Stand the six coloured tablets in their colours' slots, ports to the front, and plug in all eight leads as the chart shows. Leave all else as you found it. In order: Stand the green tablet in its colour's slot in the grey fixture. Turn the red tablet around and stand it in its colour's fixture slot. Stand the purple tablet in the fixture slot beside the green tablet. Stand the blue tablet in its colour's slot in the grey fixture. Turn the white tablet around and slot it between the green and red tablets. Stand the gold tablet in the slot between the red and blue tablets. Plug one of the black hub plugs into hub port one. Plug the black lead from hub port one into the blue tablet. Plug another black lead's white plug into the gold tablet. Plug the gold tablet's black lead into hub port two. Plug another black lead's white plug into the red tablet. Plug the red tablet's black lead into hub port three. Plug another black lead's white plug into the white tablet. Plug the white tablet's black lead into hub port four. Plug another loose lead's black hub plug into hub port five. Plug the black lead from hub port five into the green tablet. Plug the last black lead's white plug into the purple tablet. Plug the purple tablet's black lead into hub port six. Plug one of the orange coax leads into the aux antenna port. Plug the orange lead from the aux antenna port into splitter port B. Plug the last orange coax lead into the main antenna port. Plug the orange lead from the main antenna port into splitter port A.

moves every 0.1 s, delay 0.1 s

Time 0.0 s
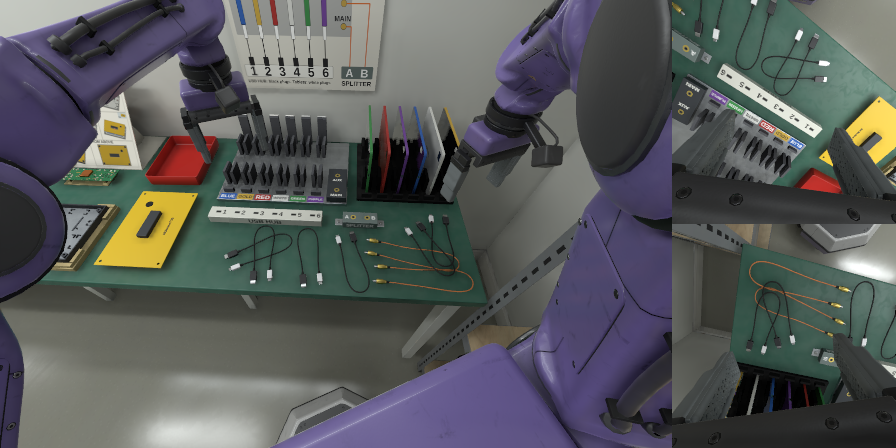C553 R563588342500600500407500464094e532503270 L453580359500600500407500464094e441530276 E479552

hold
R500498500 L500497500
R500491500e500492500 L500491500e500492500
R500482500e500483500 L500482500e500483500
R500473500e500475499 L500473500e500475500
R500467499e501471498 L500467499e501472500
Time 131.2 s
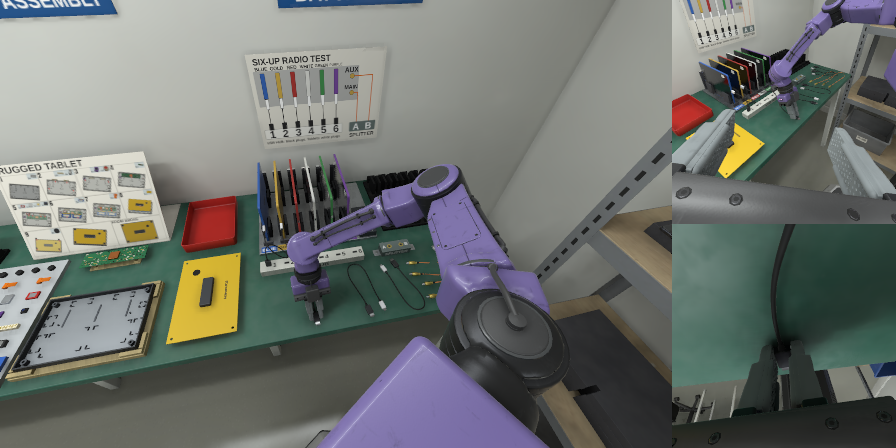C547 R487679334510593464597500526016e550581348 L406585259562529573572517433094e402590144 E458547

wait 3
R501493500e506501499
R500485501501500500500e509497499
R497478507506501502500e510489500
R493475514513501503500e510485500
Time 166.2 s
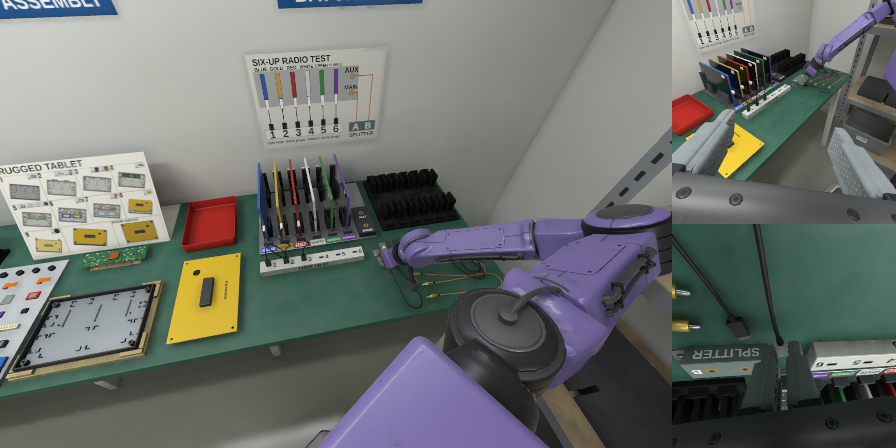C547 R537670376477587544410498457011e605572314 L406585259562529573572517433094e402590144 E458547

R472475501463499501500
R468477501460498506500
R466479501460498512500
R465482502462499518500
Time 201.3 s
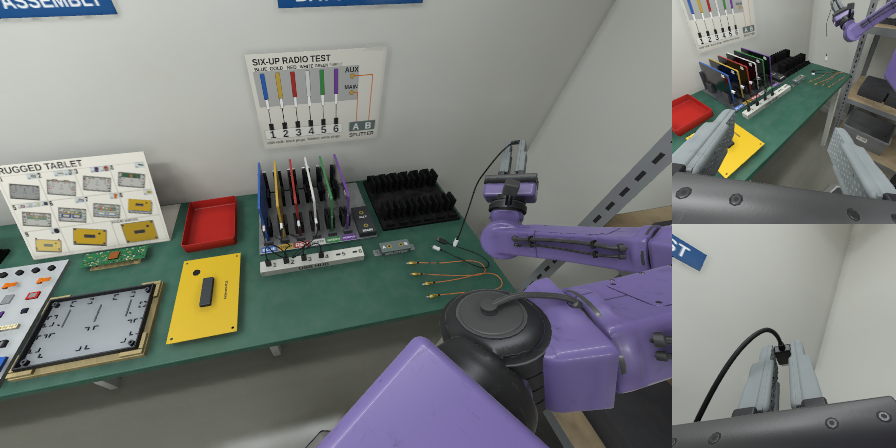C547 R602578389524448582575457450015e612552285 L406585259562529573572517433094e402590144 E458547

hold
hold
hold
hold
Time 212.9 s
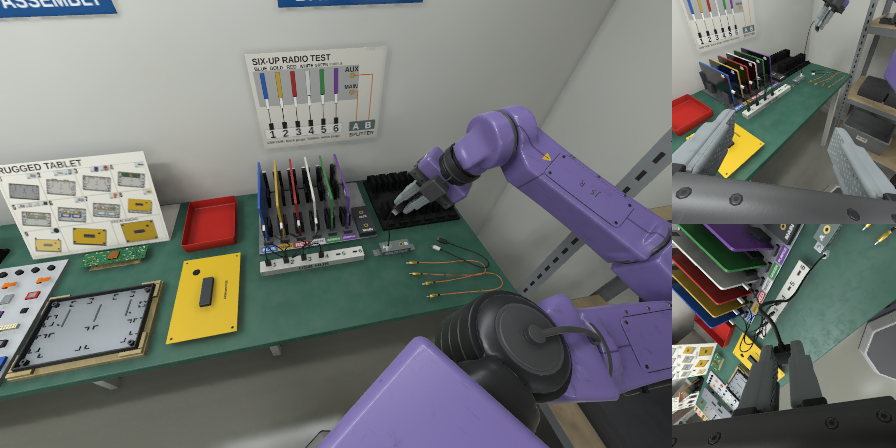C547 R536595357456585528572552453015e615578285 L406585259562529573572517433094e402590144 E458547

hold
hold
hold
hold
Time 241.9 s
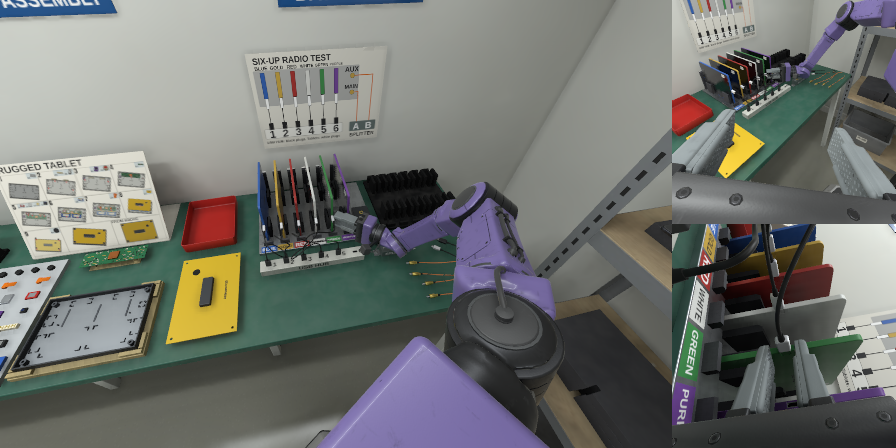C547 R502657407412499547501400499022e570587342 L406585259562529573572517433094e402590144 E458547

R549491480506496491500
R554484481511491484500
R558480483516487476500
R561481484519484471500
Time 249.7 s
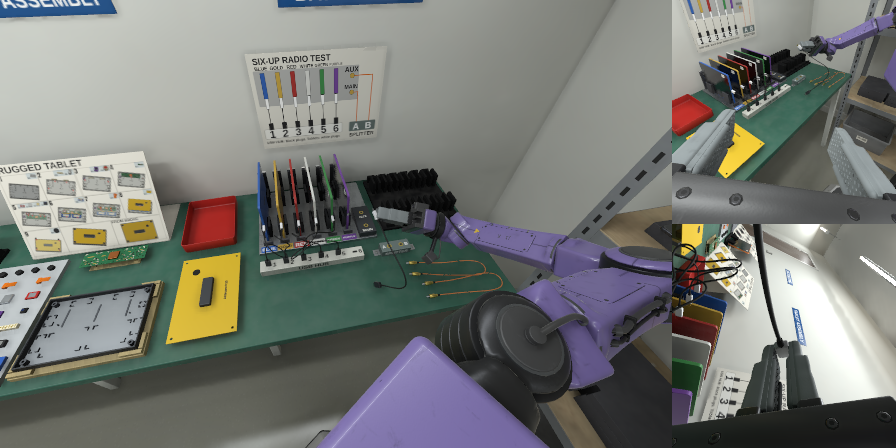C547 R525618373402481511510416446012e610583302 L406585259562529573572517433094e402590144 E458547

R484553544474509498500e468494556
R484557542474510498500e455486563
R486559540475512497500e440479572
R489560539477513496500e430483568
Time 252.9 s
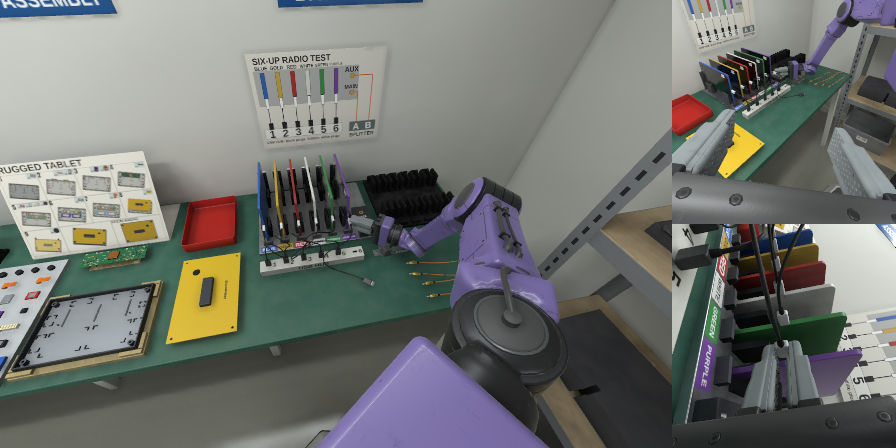C547 R513658405409500542500400500012e570584343 L406585259562529573572517433094e402590144 E458547

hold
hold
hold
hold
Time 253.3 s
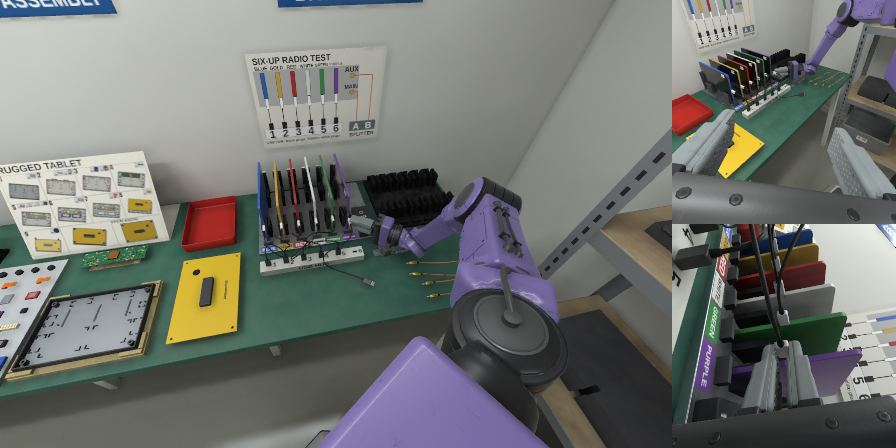C547 R513658405409500542500400500012e570584343 L406585259562529573572517433094e402590144 E458547

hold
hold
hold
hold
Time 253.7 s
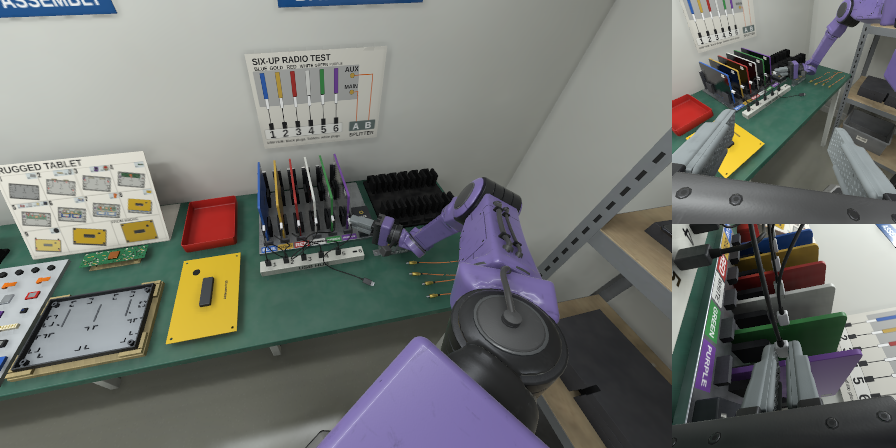C547 R513658405409500542500400500012e570584343 L406585259562529573572517433094e402590144 E458547

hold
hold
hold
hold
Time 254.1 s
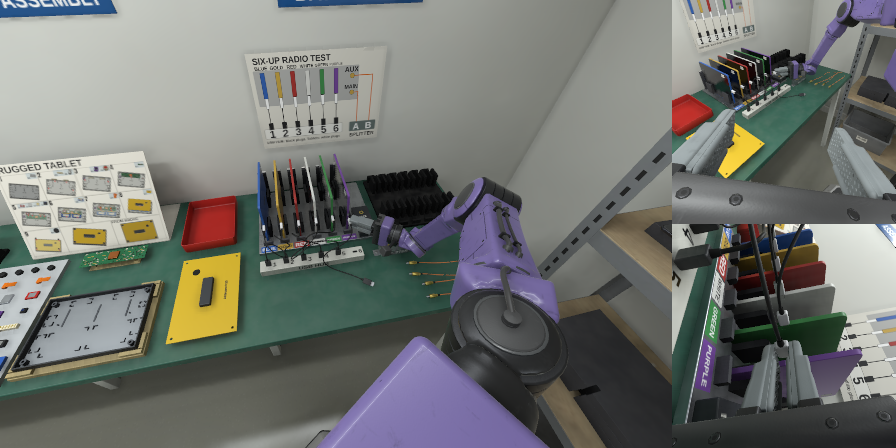C547 R513658405409500542500400500012e570584343 L406585259562529573572517433094e402590144 E458547

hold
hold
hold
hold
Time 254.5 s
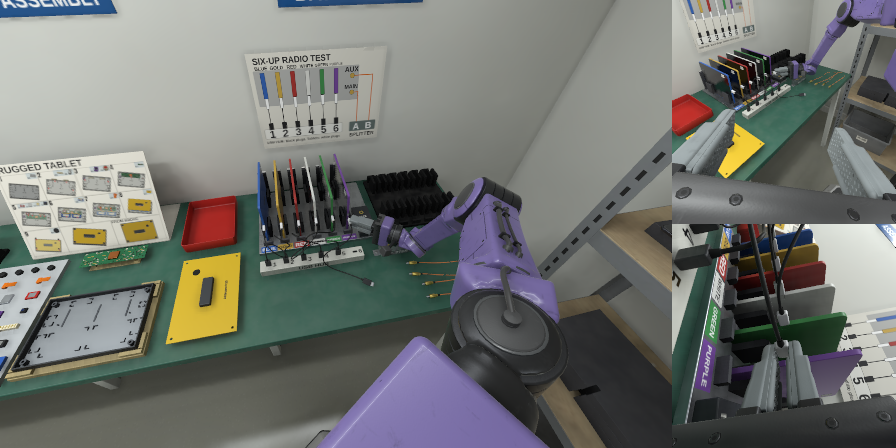C547 R513658405409500542500400500012e570584343 L406585259562529573572517433094e402590144 E458547

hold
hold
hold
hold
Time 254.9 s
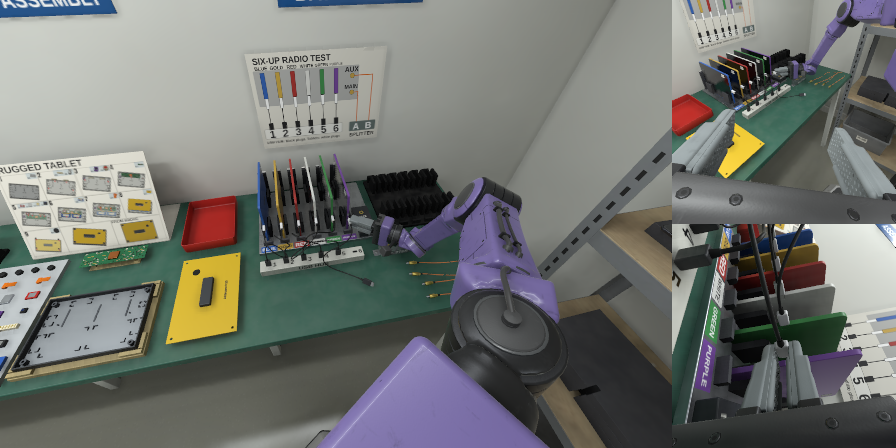C547 R513658405409500542500400500012e570584343 L406585259562529573572517433094e402590144 E458547

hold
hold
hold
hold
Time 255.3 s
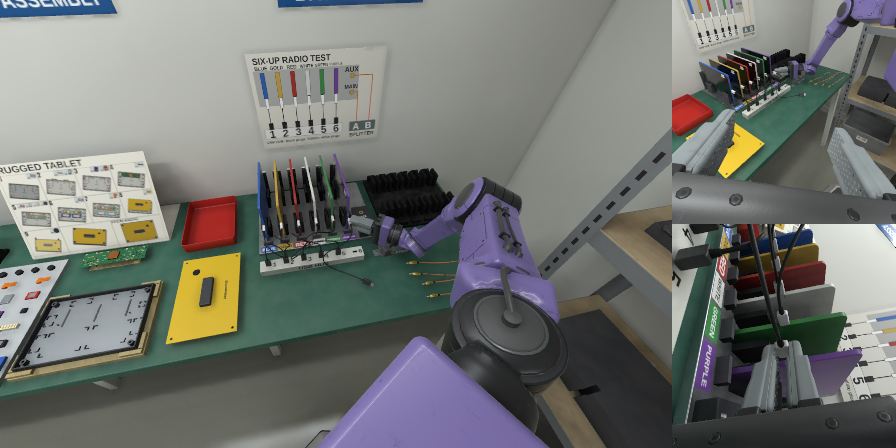C547 R513658405409500542500400500012e570584343 L406585259562529573572517433094e402590144 E458547

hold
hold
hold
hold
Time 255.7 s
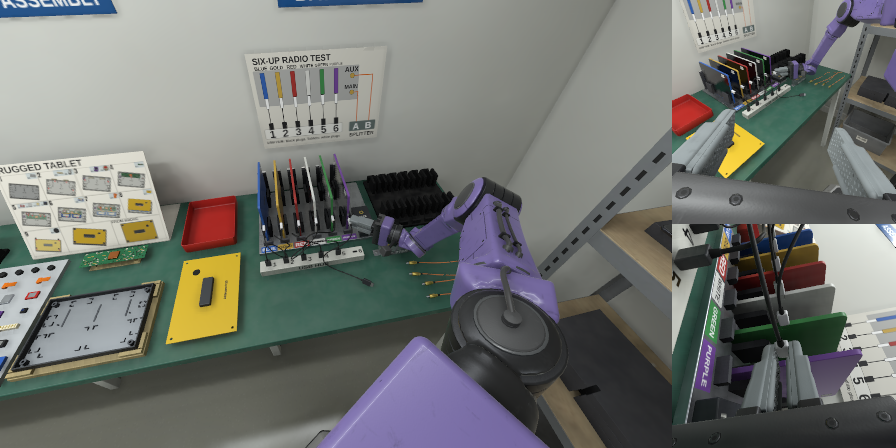C547 R513658405409500542500400500012e570584343 L406585259562529573572517433094e402590144 E458547

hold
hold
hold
R500499501
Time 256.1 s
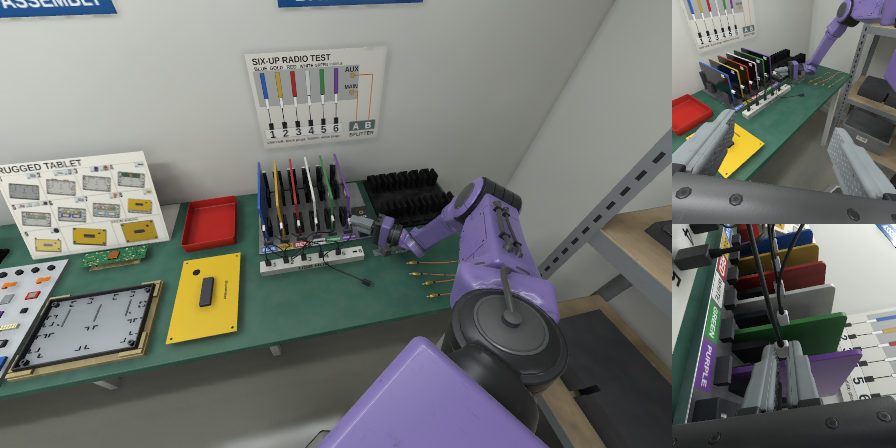C547 R513658405409500542500400500012e570584343 L406585259562529573572517433094e402590144 E458547

R500499502
R500498504499501500500
R500498505
R500498506
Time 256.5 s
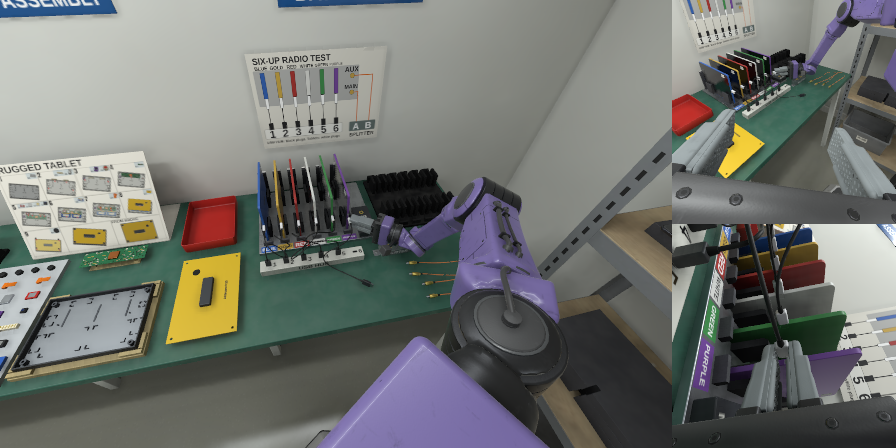C547 R513657406409500542500400500012e570584343 L406585259562529573572517433094e402590144 E458547

R500499506
R499499507
R499499507
R499500507
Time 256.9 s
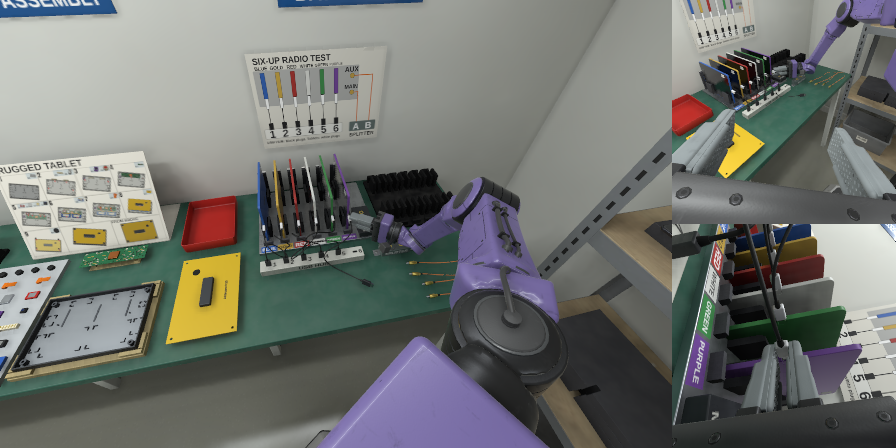C547 R513657408409500542500400501012e569584343 L406585259562529573572517433094e402590144 E458547

R499500507
R499501508
R499501510
R498500512
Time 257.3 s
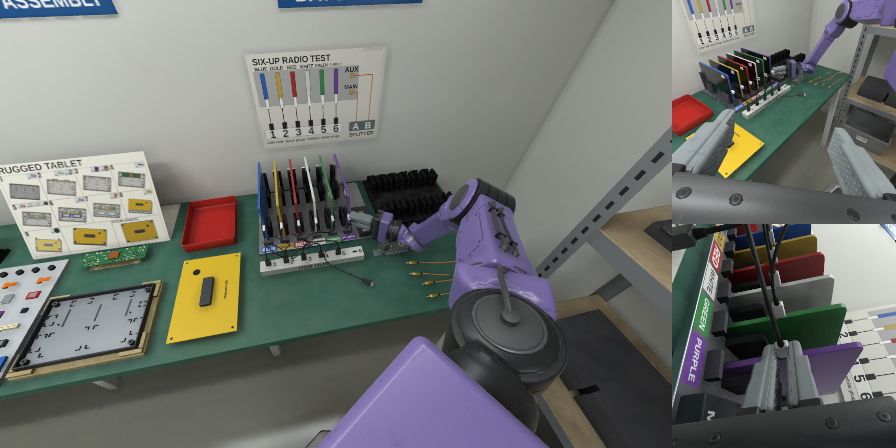C547 R513657410409500541500400501012e568586344 L406585259562529573572517433094e402590144 E458547

R498500513
R498500513
R500502502500500500500
R500501502500502500500
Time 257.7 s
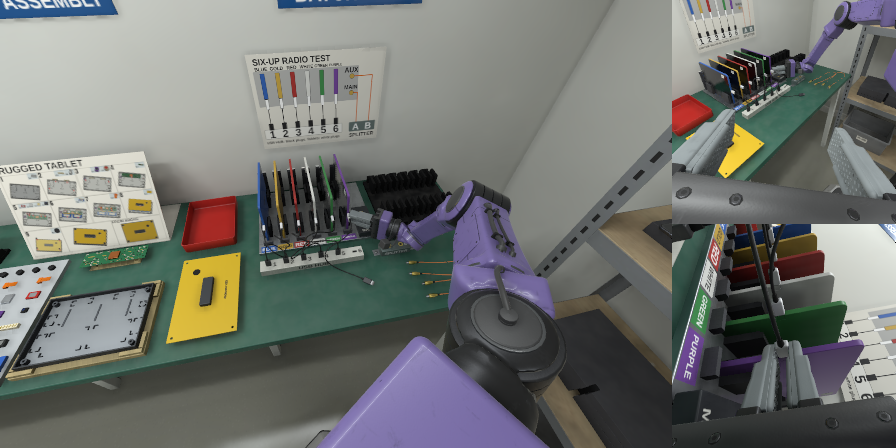C547 R512657411408500540500400501012e567587345 L406584259562529573572518433094e402590145 E458547

hold
hold
hold
hold
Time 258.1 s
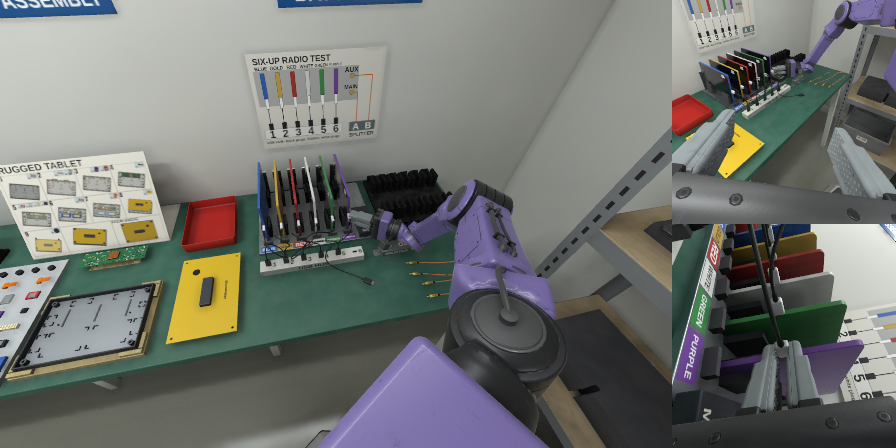C547 R513657410409500541500400500012e567586344 L406585259562529573572517433094e402590144 E458547

R500501501500500500500
hold
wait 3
R500500500500500500500
hold
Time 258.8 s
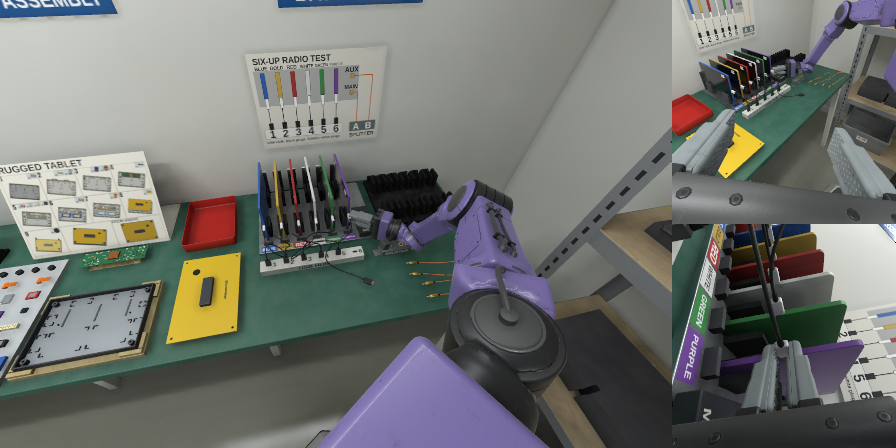C547 R513657410409500541500400500012e567586344 L406585259562529573572517433094e402590144 E458547

hold
hold
R500500500500500500514
R500500500500500500511
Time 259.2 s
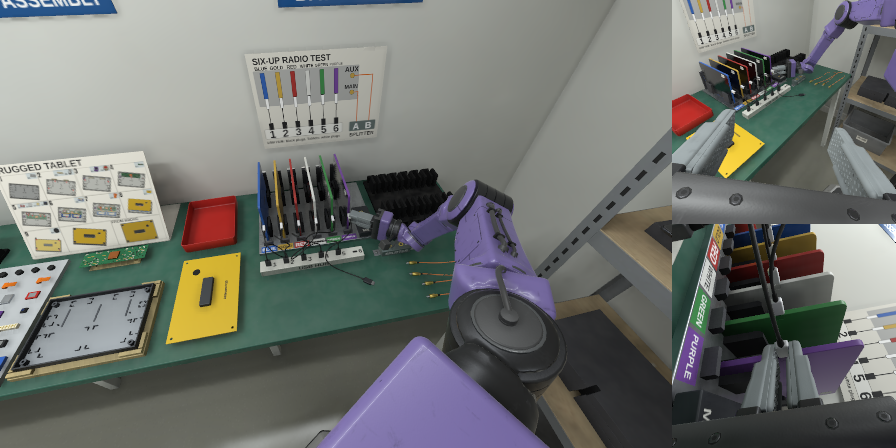C547 R513657410409500541501400500012e568586343 L406585259562529573572517433094e402590144 E458547

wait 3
R500500500
hold
hold
R509500496500501500500
R519500491
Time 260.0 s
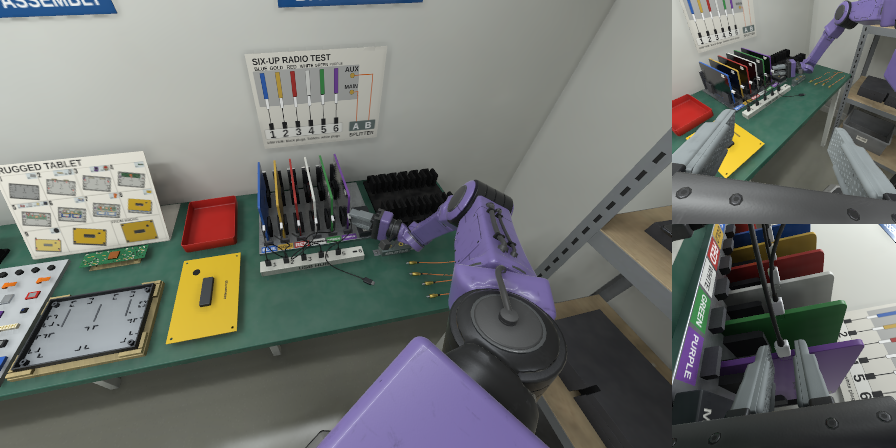C547 R513657410409500541501400500023e568586343 L406585259562529573572517433094e402590144 E458547

R532499484500501499500
R538497477502498499500
R533493467507490497500
R522490458513481495500
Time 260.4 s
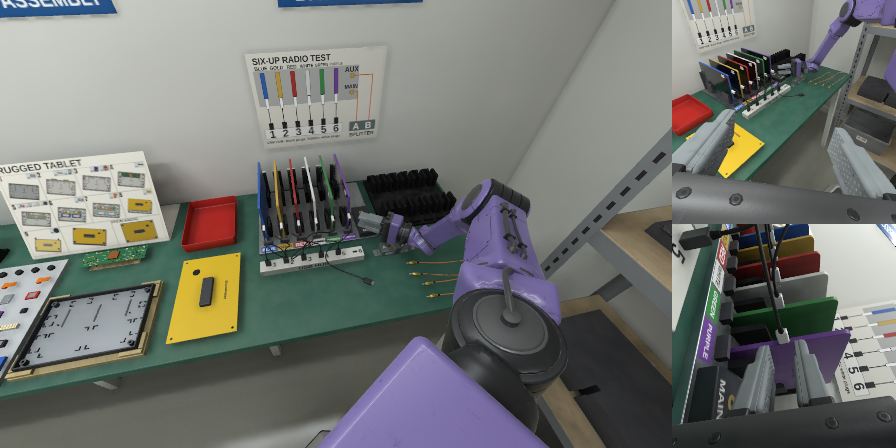C547 R523657404408500540499400498023e575583341 L406585259562529573572517432094e402590144 E458547

R510486452519473493500
R504485448522469492500
R501485448525466493500
R499486450526465494500
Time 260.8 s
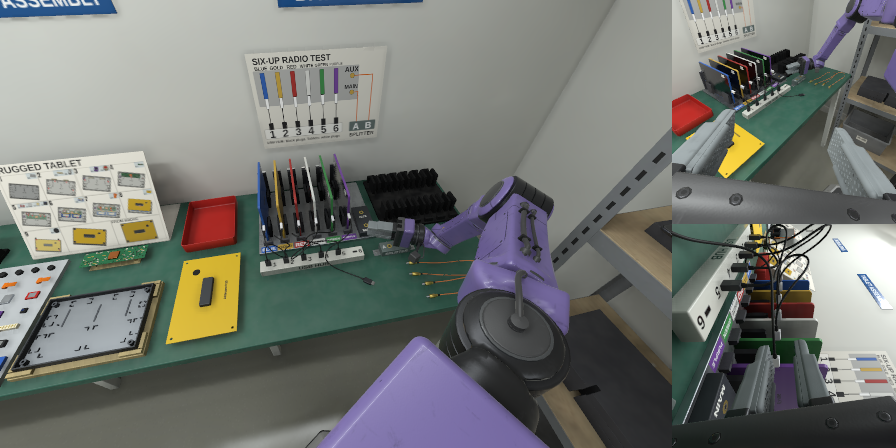C547 R526653391401502517495402480023e579581339 L406585259562529573572517432094e402590144 E458547

R499488453527465496500
R500491457528465498500e493492505
R501493461528465500500
R501495465528465502500
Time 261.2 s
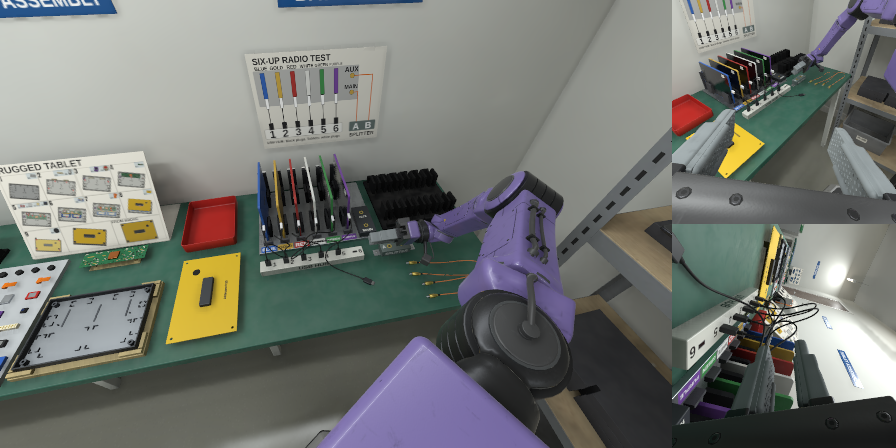C547 R525649377402507483503412453023e581578338 L406585259562529573572517433094e402590144 E458547

R501497470528466503500
R501499473529466505500
R501501476528466506500
R501502478528466507505
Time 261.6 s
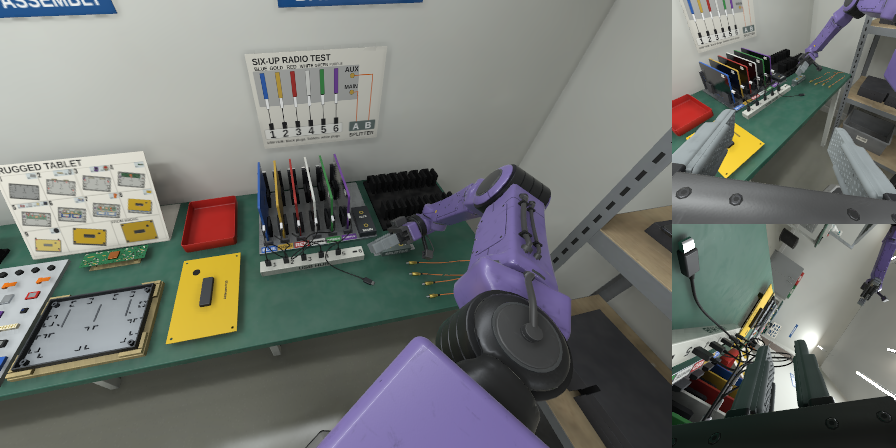C547 R526649368413514452526430433023e576576341 L406585259562529573572517433094e402590144 E458547

R501503480527467508500
R501503481527467510500
R501504482527467511500
R501505483526467511500
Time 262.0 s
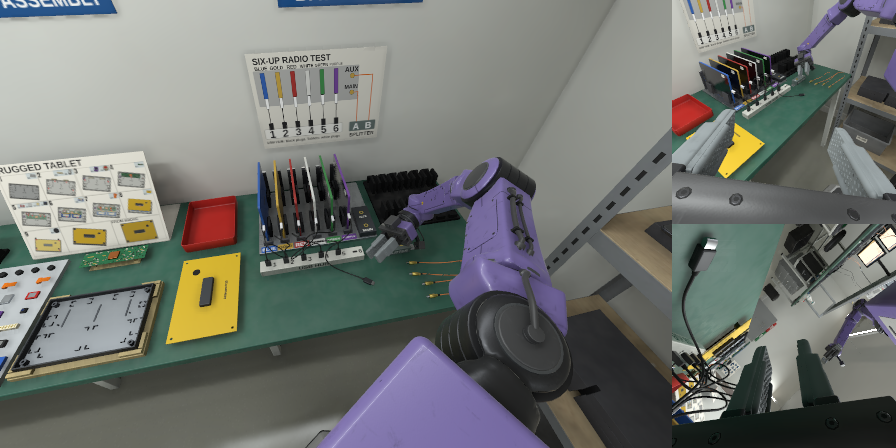C547 R526650361432524430555454430028e571574343 L406585259562529573572517433094e402590144 E458547

R501505485526466511500
R502504486525466511500
R502504487525466512503e491481503
R502505487524466512500e494480501
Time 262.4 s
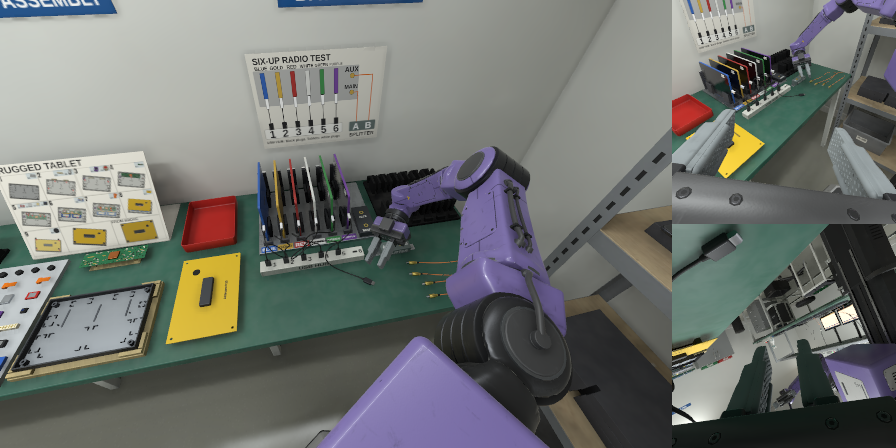C547 R526651357456539419582480446028e567570345 L406585259562529573572517433094e402590144 E458547

R502506489523466513497e496480499
R501507491523465513500
R501508493523465512500
R500508495523465512500
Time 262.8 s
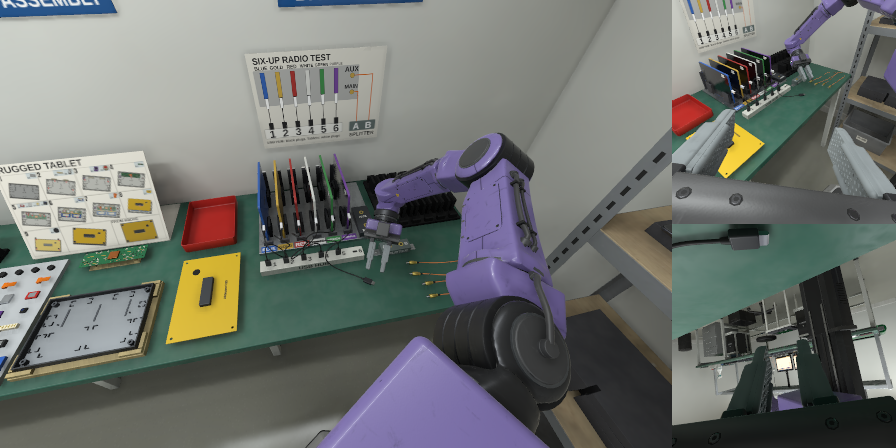C547 R527653353479555419597502477027e566564345 L406584259562529573572517432094e402590144 E458547

R500510498522464511500
R499512502522464511500
R499514505521463510500
R498516509521463509500
